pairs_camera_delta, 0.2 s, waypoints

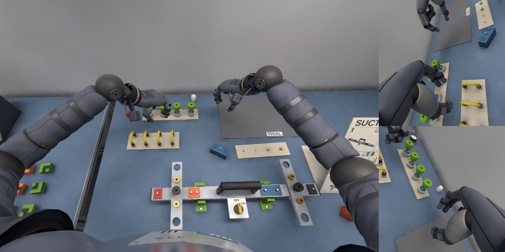R 136 -84 697, -1 54 84, -65 -64 41, 39, tips 15 20 124, 24 73 125, 7 74 125, -10 40 66, -21 39 60. L -115 -34 667, 0 54 84, -84 45 -29, 39, tips 15 -20 124, 24 -74 126, 6 -74 126, -10 -40 66, -21 -39 60. Base. Head 6 57. Camera 689, 0 -55 -84

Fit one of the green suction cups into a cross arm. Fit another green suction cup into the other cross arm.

R: position x=-4 y=-2 z=+1 grip=+2 thumb thumb_x=+0 thumb_y=-2 thumb_z=+0 index index_x=+0 index_y=+3 index_z=+0 middle middle_x=+0 middle_y=+2 middle_z=+0 ring ring_x=+0 ring_y=+0 ring_z=+0 little little_x=+0 little_y=+1 little_z=-1 | L: position x=+0 y=-4 z=+4 rotation rx=+0.0 ry=-0.2 rz=-0.2 grip=+3 thumb thumb_x=+0 thumb_y=+3 thumb_z=+0 index index_x=+0 index_y=-3 index_z=-1 middle middle_x=+0 middle_y=-3 middle_z=+0 ring ring_x=+0 ring_y=+0 ring_z=+0 little little_x=+0 little_y=+0 little_z=-1 | base forward=+0 left=+0 turn_left=+0.0 | head pan=-0.1 tilt=+0.0
